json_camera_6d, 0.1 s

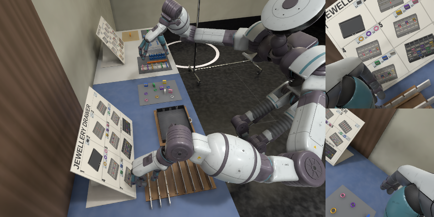R -45 -313 1092, 5 73 68, -96 23 -17, 119, tips 21 -14 152, 30 130 154, 6 130 155. L -55 268 722, 6 73 68, 99 -15 8, 14, tips 22 -41 153, 30 -74 155, 6 -75 154. Base. Camera 742, -5 -73 -68
{"right": {"position": [-0.045, -0.313, 1.092], "rotation": [0.284, 0.640, -0.714, -0.957, 0.230, -0.175], "gripper": 0.119, "thumb": [0.021, -0.014, 0.152], "index": [0.030, 0.130, 0.154], "middle": [0.006, 0.130, 0.155]}, "left": {"position": [-0.055, 0.268, 0.722], "rotation": [-0.156, -0.664, 0.731, 0.986, -0.148, 0.076], "gripper": 0.014, "thumb": [0.022, -0.041, 0.153], "index": [0.030, -0.074, 0.155], "middle": [0.006, -0.075, 0.154]}, "base": [0.000, 0.000, 0.000]}

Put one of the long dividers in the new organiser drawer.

{"right": {"position": [-0.045, -0.313, 1.093], "rotation": [0.284, 0.640, -0.714, -0.957, 0.230, -0.175], "gripper": 0.119, "thumb": [0.021, -0.013, 0.152], "index": [0.030, 0.130, 0.154], "middle": [0.006, 0.130, 0.155]}, "left": {"position": [-0.056, 0.269, 0.721], "rotation": [-0.156, -0.662, 0.733, 0.986, -0.143, 0.081], "gripper": 0.005, "thumb": [0.022, -0.043, 0.153], "index": [0.030, -0.073, 0.155], "middle": [0.006, -0.073, 0.154]}, "base": [0.000, 0.000, 0.000]}
